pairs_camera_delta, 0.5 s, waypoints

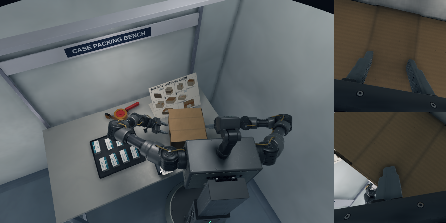R 297 115 1718, -83 9 55, 26 93 25, 0. L -7 134 1739, 79 32 52, -3 -83 55, 60. Base. Camera 1649, 2 -55 -83

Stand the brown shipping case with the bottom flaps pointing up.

R: position x=-2 y=+10 z=+19 rotation rx=+15.1 ry=-14.7 rz=-2.3 grip=+1 | L: position x=+3 y=-2 z=-2 rotation rx=+0.1 ry=+5.3 rz=-3.2 | base forward=+0 left=+0 turn_left=+0.0
